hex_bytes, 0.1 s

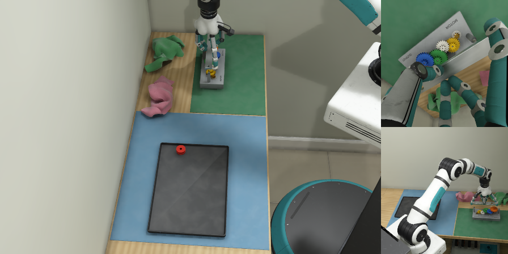R 36 1166 1331, 0 100 0, -100 0 8, 14, tips 0 -15 147, 89 -29 145, 7 13 147, -7 13 147, -89 -29 145. Camera 1307, -2 78 63, 100 3 0

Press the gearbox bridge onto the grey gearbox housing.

7CE7F384A80A80E806FFF800800800800800800800800800800800800800800800
